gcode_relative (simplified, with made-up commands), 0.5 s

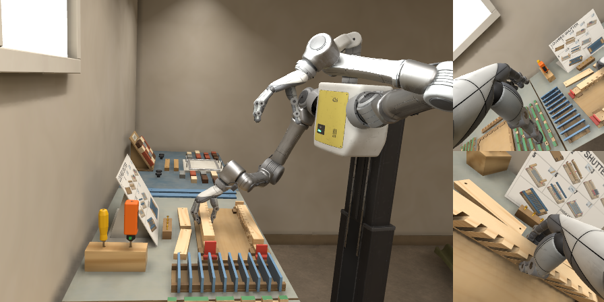R 599 -89 894, 0 1 -100, 99 -16 0, 34, tips 14 25 134, 25 74 135, 7 75 135, -11 75 131. L 498 324 1366, 0 0 -100, -98 21 0, 104, tips 9 10 133, 25 -112 135, 6 -113 135, -11 -113 131. Base. Camera 977 1387 1475, -29 -94 -18, -96 28 6

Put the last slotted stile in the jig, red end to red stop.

T1 G91 G1 X0.0 Y-0.1 Z-10.4 A0.3 B-0.3 C0.5 S19.0
